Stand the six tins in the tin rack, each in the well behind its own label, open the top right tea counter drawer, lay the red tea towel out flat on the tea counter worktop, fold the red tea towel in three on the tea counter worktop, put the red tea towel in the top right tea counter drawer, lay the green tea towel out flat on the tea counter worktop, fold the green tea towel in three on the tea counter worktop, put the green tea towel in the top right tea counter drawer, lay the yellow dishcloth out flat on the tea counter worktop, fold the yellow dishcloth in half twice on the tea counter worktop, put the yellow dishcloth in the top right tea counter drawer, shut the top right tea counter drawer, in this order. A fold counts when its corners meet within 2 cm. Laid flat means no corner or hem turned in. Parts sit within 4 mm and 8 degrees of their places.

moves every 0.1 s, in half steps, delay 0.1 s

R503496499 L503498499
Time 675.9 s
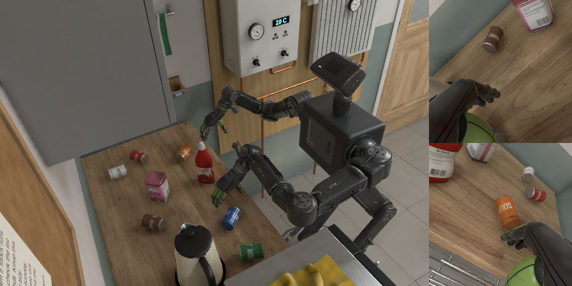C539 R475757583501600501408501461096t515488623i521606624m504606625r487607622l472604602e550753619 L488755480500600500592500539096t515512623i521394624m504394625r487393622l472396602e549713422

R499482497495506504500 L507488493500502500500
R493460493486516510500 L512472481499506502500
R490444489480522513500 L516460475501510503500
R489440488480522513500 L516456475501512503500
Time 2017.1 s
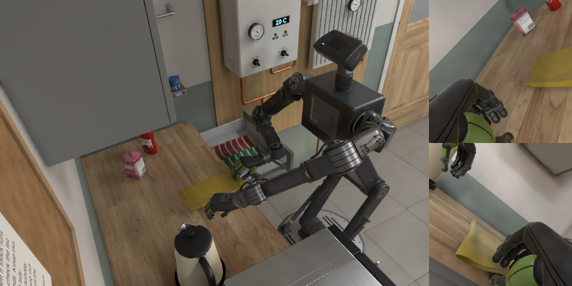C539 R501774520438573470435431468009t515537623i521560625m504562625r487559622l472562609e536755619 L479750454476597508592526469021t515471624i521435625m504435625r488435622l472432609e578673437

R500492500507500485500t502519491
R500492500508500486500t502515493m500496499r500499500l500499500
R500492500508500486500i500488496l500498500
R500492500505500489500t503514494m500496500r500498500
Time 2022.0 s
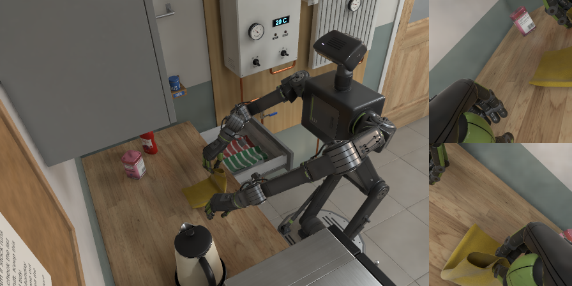C539 R475745507494600497410493456000t516547621i521558626m504555624r488551622l472553609e510731589 L479750454476597508592526469021t515471624i521435625m504435625r488435622l472432609e578673436

hold
hold
hold
hold
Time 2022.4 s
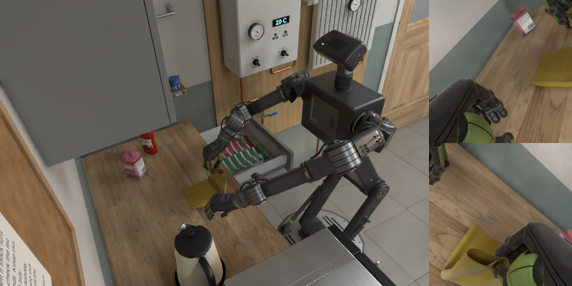C539 R475745507494600497410493456000t516547621i521558626m504555624r488550622l472553609e510731589 L479750454476597508592526469021t515471624i521435625m504435625r488435622l472432609e578673436

hold
hold
hold
hold
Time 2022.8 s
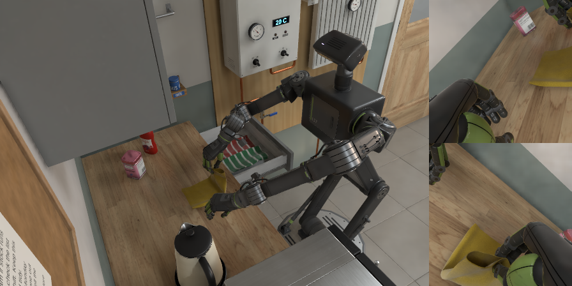C539 R475745507494600497410493456000t516547621i521558626m504555624r488550622l472553609e510731589 L479750454476597508592526469021t515471624i521435625m504435625r488435622l472432609e578673436

hold
hold
hold
hold
hold
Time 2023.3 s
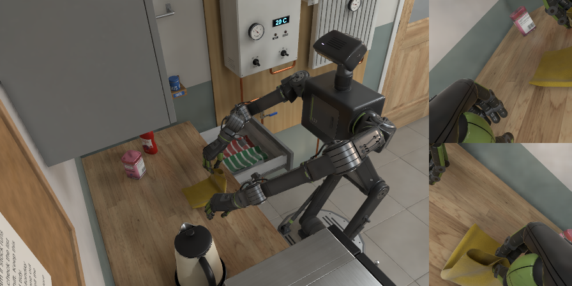C539 R475745507494600497410493456000t516547621i521558626m504555624r488550622l472553609e510731589 L479750454476597508592526469021t515471624i521435625m504435625r488435622l472432609e578673436

hold
hold
hold
hold
hold
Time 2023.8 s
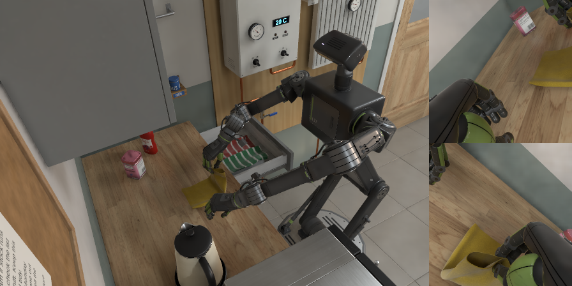C539 R475745507494600497410493456000t516547621i521558626m504555624r488550622l472553609e510731589 L479750454476597508592526469021t515471624i521435625m504435625r488435622l472432609e578673436

hold
hold
hold
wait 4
R494504499502500497500
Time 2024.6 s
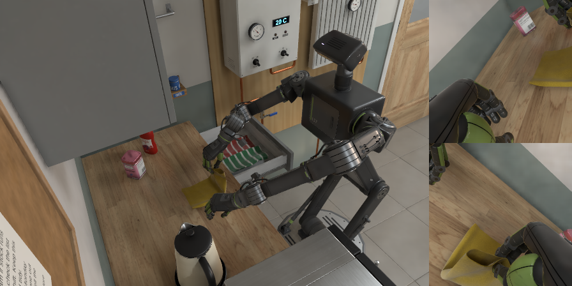C539 R475745507494600497410493456000t516547621i521558626m504555624r488550622l472553609e510731589 L479750454476597508592526469021t515471624i521435625m504435625r488435622l472432609e578673436

R487508494503500495500
R484510492504500493500
R484512492503500492500
R484512492503500492500
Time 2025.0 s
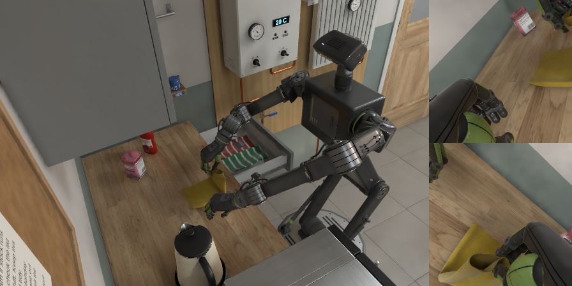C539 R472748506498600499410498456000t516547621i521558626m504555624r488550622l472553609e510731586 L479750454476597508592526469021t515471624i521435625m504435625r488435622l472432609e578673436

R484510492504498493500
R484510492504498493500
R483512494504500493500
R484514492503500495500
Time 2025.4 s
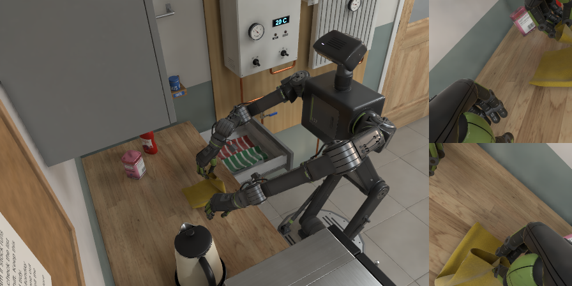C539 R469751504504600502411504455000t516548621i521558626m504555624r488550622l472553609e509729582 L479750454476597508592526469021t515471624i521435625m504435625r488435622l472432609e578673436

R485514493503500495500
R485512493503500495500
R485512493501500494500
R485514493501500494500
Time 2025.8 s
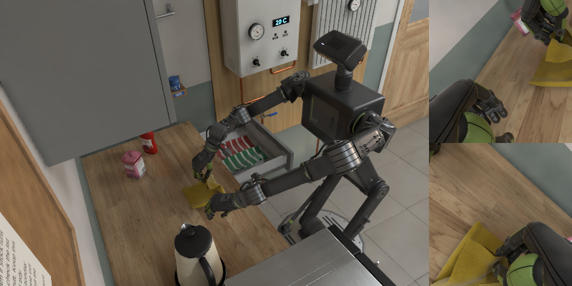C539 R465754503508600505411510455000t516548621i521558626m504554624r488550622l472553609e509728579 L479750454476597508592526469021t515471624i521435625m504435625r488435622l472432609e578673436

R485514493503500495500
R486514492503500495500
R487512494503500495500
R494506499
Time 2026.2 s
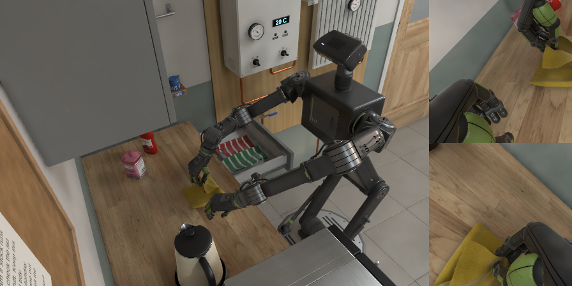C539 R461758501513599507412515456000t516548621i521558626m504554624r488550622l472553609e509726574 L479750454476597508592526469021t515471624i521435625m504435625r488435622l472432609e578673436

R500500500
hold
hold
hold
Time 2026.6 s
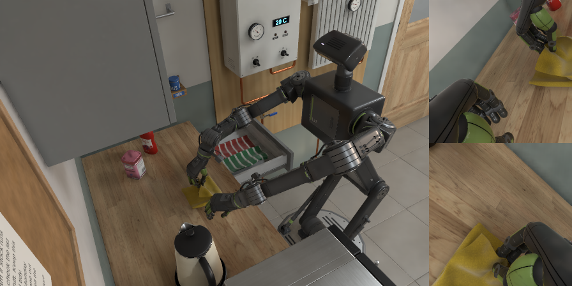C539 R461758501514599507412516456000t516548621i521558626m504554624r488550622l472553609e509726574 L479750454476597508592526469021t515471624i521435625m504435625r488435622l472432609e578673436

hold
R501498503
hold
hold
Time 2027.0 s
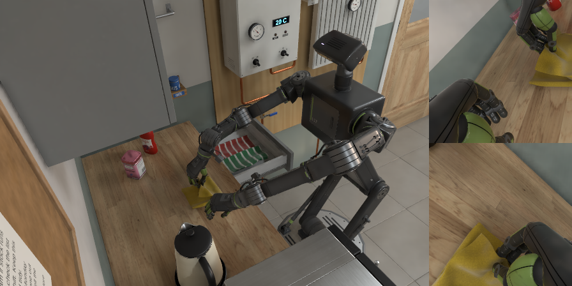C539 R461758501514599507412516456000t516548621i521558626m504554624r488550622l472553609e509726574 L479750454476597508592526469021t515471624i521435625m504435625r488435622l472432609e578673436

hold
hold
hold
hold
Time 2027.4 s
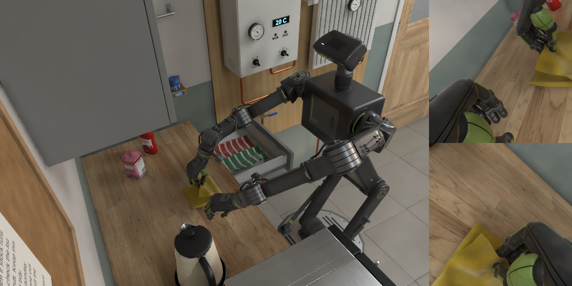C539 R461758501514599507412516456000t516548621i521558626m504554624r488550622l472553609e509726574 L479750454476597508592526469021t515471624i521435625m504435625r488435622l472432609e578673436

hold
hold
hold
R498502499501494498500
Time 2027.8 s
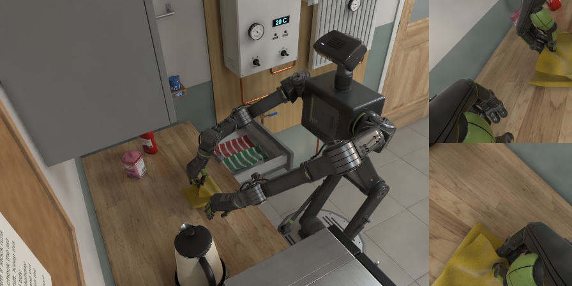C539 R461758501514599507412516456000t516548621i521558626m504554624r488550622l472553609e509726574 L479750454476597508592526469021t515471624i521435625m504435625r488435622l472432609e578673436

R493504496502486497500
R492504495502484497500
R492504495502484497500
R492504495502484497500
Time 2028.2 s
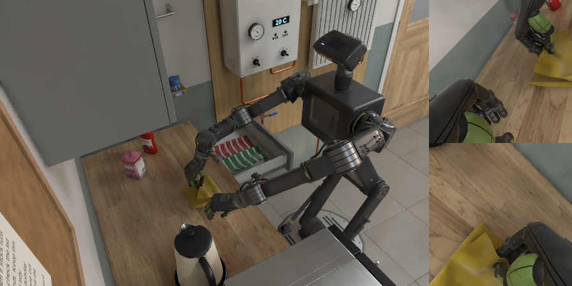C539 R459760500516598511417519447000t516548621i521558626m504554624r488550622l472553609e509725572 L479750454476597508592526469021t515471624i521435625m504435625r488435622l472432609e578673436

R493504496500484496500
R494504499502484497500
R494504499502484497500
R495504497503484495500
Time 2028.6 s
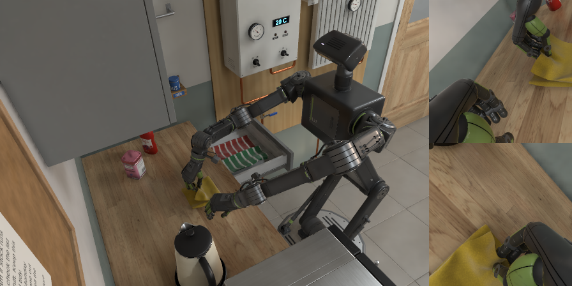C539 R457761499517597514425523438000t516548621i521558626m504554624r488550622l472553609e509722569 L479750454476597508592526469021t515471624i521435625m504435625r488435622l472432609e578673436

R495506497505482496500
R493506496504482498500
R495506497504484498500
R497504498504484498500
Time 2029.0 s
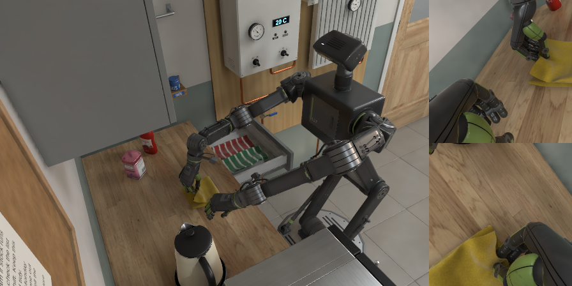C539 R455763498518596520434527430000t516548621i521558626m504554624r488550622l472553609e510719564 L479750454476597508592526469021t515471624i521435625m504435625r488435622l472432609e578673436

R498504496502486497500
R500502500501492498500
R502498501500496500500
hold
